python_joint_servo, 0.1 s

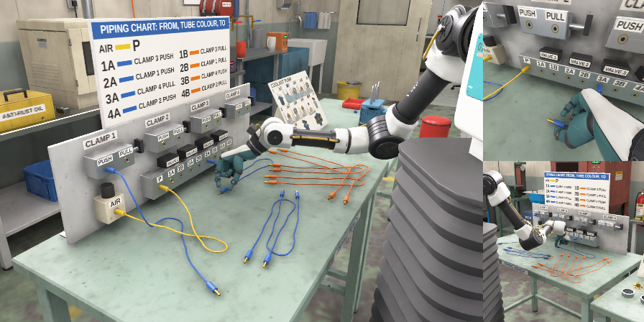R joints 10 28 84 34 -48 36, 538 -388 25, 26 43 -86, 86 -51 0, 13, tips 15 27 124, 15 67 125, 6 44 74, -10 40 66, -21 39 59. Torso joints 389. Base. Camera 486 638 528, 0 -92 -38, -100 0 1
arm.servo_j([0.175, 0.493, 1.472, 0.585, -0.837, 0.631])
arm.gripper.move(0.013)
arm.move_thumb(0.015, 0.027, 0.124)
arm.move_index(0.015, 0.067, 0.125)
arm.move_middle(0.006, 0.044, 0.074)
arm.move_ring(-0.010, 0.040, 0.066)
arm.move_little(-0.021, 0.039, 0.059)
torso.move(0.389)
base.move(0.000, 0.000, 0.000)

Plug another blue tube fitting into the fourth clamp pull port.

arm.servo_j([0.177, 0.487, 1.448, 0.587, -0.818, 0.616])
arm.move_middle(0.006, 0.043, 0.074)
arm.move_little(-0.021, 0.039, 0.060)
